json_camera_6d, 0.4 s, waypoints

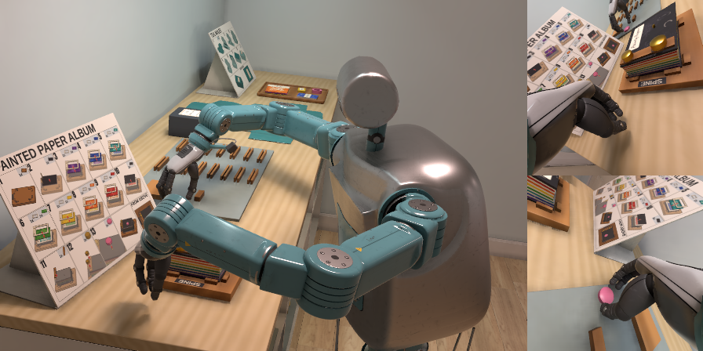R -218 55 1728, -9 93 35, -82 14 -56, 40, tips 16 21 124, 24 76 125, 6 77 124. L -212 217 1267, -9 93 36, 50 35 -79, 10, tips 15 -34 125, 21 -59 125, 4 -59 125. Base. Camera 717, 9 -93 -35
{"right": {"position": [-0.218, 0.055, 1.728], "rotation": [0.569, 0.336, -0.750, -0.818, 0.137, -0.559], "gripper": 0.040, "thumb": [0.016, 0.021, 0.124], "index": [0.024, 0.076, 0.125], "middle": [0.006, 0.077, 0.124]}, "left": {"position": [-0.212, 0.217, 1.267], "rotation": [0.859, -0.111, 0.500, 0.504, 0.352, -0.789], "gripper": 0.010, "thumb": [0.015, -0.034, 0.125], "index": [0.021, -0.059, 0.125], "middle": [0.004, -0.059, 0.125]}, "base": [0.000, 0.000, 0.000]}

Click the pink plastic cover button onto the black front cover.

{"right": {"position": [-0.218, 0.056, 1.729], "rotation": [0.569, 0.336, -0.751, -0.818, 0.137, -0.558], "gripper": 0.046, "thumb": [0.015, 0.016, 0.124], "index": [0.024, 0.078, 0.126], "middle": [0.006, 0.077, 0.125]}, "left": {"position": [-0.212, 0.217, 1.267], "rotation": [0.859, -0.111, 0.500, 0.504, 0.352, -0.789], "gripper": 0.010, "thumb": [0.015, -0.034, 0.124], "index": [0.021, -0.059, 0.125], "middle": [0.004, -0.060, 0.125]}, "base": [0.000, 0.000, 0.000]}
